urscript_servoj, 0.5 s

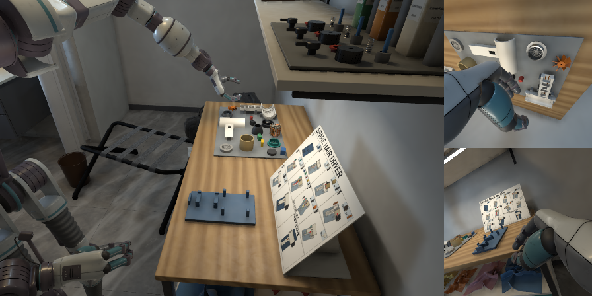R joints -4 43 -38 122 22 -8 60, 383 4 67, 8 86 -50, 97 6 25, 6, tips 22 45 153, 30 71 155, 6 71 154. L joints 64 104 -101 79 9 14 -45, 368 1000 174, 72 65 -24, -21 54 82, 58, tips 22 -19 153, 30 -97 155, 6 -97 154. Torso joints 560. Base. Camera 817 -338 728, -31 77 -56, 92 38 2
servoj([-0.0637, 0.7499, -0.6615, 2.1376, 0.3844, -0.1451, 1.0553]) # right
rq_move(242) # right
set_thumb([0.022, 0.045, 0.153]) # right
set_index([0.030, 0.071, 0.155]) # right
set_middle([0.006, 0.071, 0.154]) # right
servoj([1.1165, 1.8211, -1.7682, 1.3719, 0.1643, 0.2513, -0.7830]) # left
rq_move(131) # left
set_thumb([0.022, -0.019, 0.153]) # left
set_index([0.030, -0.097, 0.155]) # left
set_middle([0.006, -0.097, 0.154]) # left
set_torso([0.560])
set_base([0.000, 0.000, 0.0000])

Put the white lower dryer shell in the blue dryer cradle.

servoj([-0.0680, 0.7483, -0.6574, 2.1391, 0.3818, -0.1470, 1.0551]) # right
rq_move(241) # right
set_middle([0.006, 0.071, 0.155]) # right
servoj([0.9935, 1.7857, -1.6773, 1.3020, -0.0086, 0.3174, -0.8145]) # left
set_index([0.030, -0.098, 0.155]) # left
set_base([0.000, 0.000, 0.0001])
